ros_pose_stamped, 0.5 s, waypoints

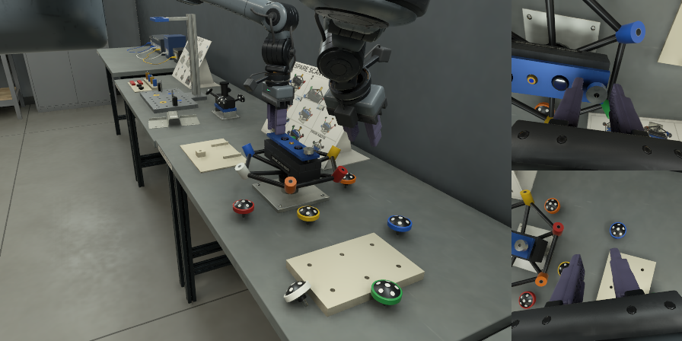R 530 -186 266, 51 26 -82, 45 -89 0, 36. L 513 172 172, 0 0 -100, -1 100 0, 37. Base. Camera 53 -768 531, 35 83 -43, 92 -39 0
right_pose: {position: {x: 0.5297, y: -0.1856, z: 0.2660}, orientation: {x: -0.928, y: -0.220, z: -0.293, w: 0.069}}
right_gripper: {position: 0.0360}
left_pose: {position: {x: 0.5127, y: 0.1717, z: 0.1718}, orientation: {x: 0.005, y: -1.000, z: -0.001, w: 0.001}}
left_gripper: {position: 0.0366}
base: {forward: 0.0000, left: 0.0000, turn_left: 0.000}

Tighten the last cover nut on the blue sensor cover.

right_pose: {position: {x: 0.5297, y: -0.1855, z: 0.2660}, orientation: {x: -0.928, y: -0.220, z: -0.293, w: 0.069}}
left_pose: {position: {x: 0.5130, y: 0.1724, z: 0.1723}, orientation: {x: 0.277, y: -0.961, z: -0.001, w: 0.000}}
